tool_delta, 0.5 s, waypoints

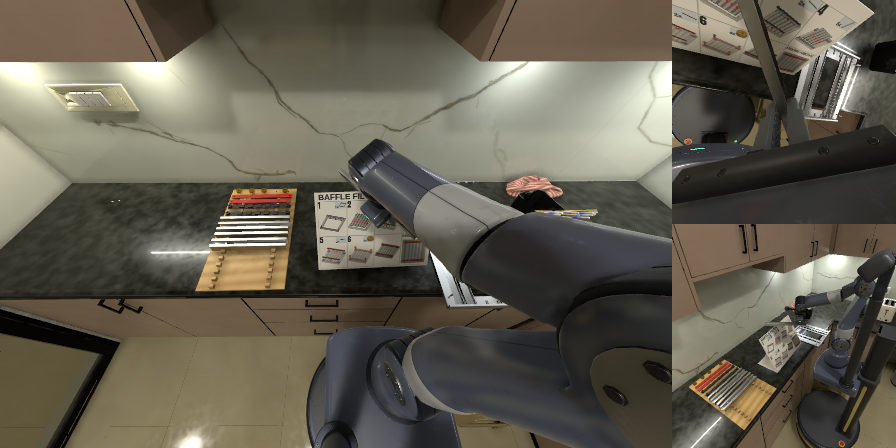R 146 427 361, 37 89 27, 72 -46 51, 11. Base. Head 0 52. Camera 787, 0 78 62, 100 0 0

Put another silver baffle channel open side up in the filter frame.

R387626566465473536490 B500500500 E500500
